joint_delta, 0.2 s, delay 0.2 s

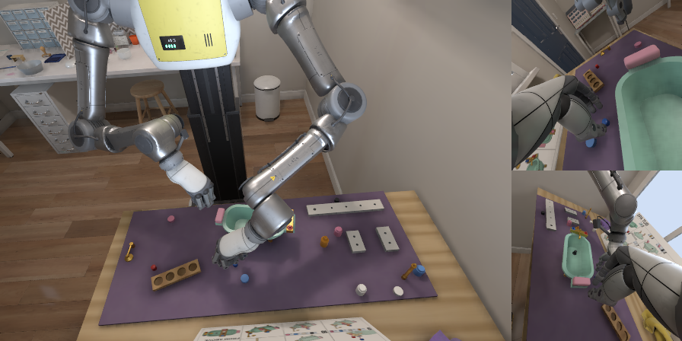R joints 21 23 -55 122 19 -75 21, 466 11 169, 0 1 -100, 64 77 1, 1, tips 16 38 134, 17 63 135, 7 47 80, -11 44 71. L joints 41 36 -66 86 78 -41 -37, 591 82 53, 1 -5 -100, -18 98 -5, 31, tips 15 -27 134, 26 -74 135, 7 -75 135, -11 -44 72. Torso joints 895. Base. Camera 947 163 780, -69 1 -72, 6 100 -5

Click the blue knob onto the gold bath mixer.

R462412490462330429631501t500500500i500500501m500500500r500501500 L500500500500500500500499t500500500i500500500m500499500r500500500 B500500500
